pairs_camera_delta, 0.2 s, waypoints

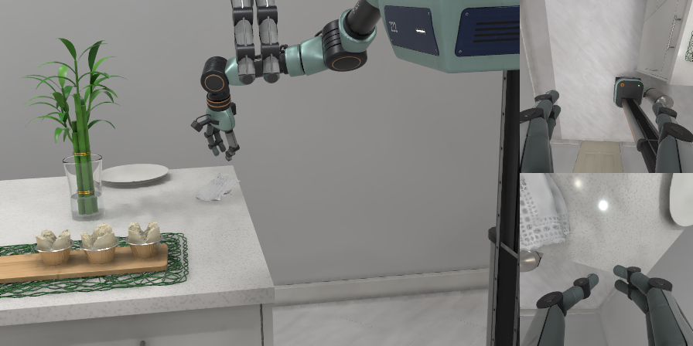R -94 -55 1867, 4 77 64, -64 -47 61, 21, tips 0 -19 145, 12 18 147, -12 19 147. L -10 -116 735, 4 97 25, -12 -24 96, 126, tips 0 75 145, 12 -74 147, -12 -74 147. Camera 1415, -4 -97 -25

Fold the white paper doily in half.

R: position x=-4 y=+12 z=-23 rotation rx=-9.0 ry=-1.4 rz=-1.5 grip=-8 thumb thumb_x=+0 thumb_y=+4 thumb_z=-1 index index_x=+0 index_y=-3 index_z=-1 middle middle_x=+0 middle_y=-3 middle_z=-1 | L: position x=+0 y=+0 z=+0 rotation rx=+0.0 ry=+0.0 rz=-0.1
